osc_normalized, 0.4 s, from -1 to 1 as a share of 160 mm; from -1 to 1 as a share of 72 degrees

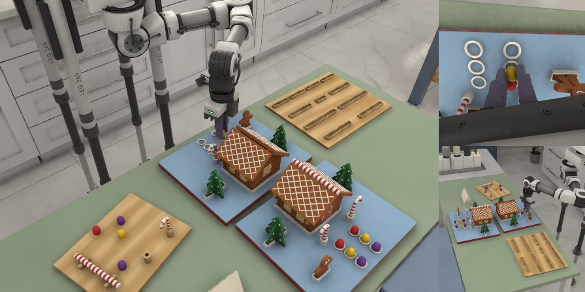R 596 66 51, 0 0 -100, -29 96 0, 16. Base. Camera 1234 -487 781, -56 47 -68, 65 76 0

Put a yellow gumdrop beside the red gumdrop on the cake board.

[0.008, -0.003, -0.028, 0.000, 0.000, 0.000, 1.00, 0.000, 0.000, 0.000]
